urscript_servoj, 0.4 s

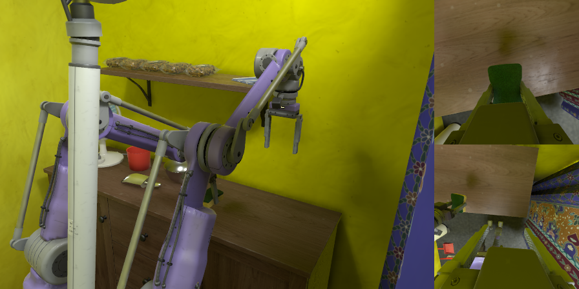R joints 0 19 55 0 81 0, 482 -177 1163, 0 0 -100, 0 -100 0, 80. L joints -10 12 109 -2 66 3, 494 90 897, 25 -3 -97, -12 -99 0, 52. Torso joints 261. Camera -427 -512 1508, 80 50 -34, 53 -85 2
servoj([0.0001, 0.3339, 0.9518, 0.0000, 1.4140, 0.0000]) # right
rq_move(0) # right
servoj([-0.1687, 0.2158, 1.9102, -0.0396, 1.1580, 0.0495]) # left
rq_move(91) # left
set_torso([0.261])

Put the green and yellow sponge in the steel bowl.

servoj([0.0002, 0.3351, 0.9513, 0.0000, 1.4138, -0.0002]) # right
servoj([-0.0260, 0.2969, 1.8075, -0.0167, 1.1105, 0.0179]) # left
rq_move(96) # left
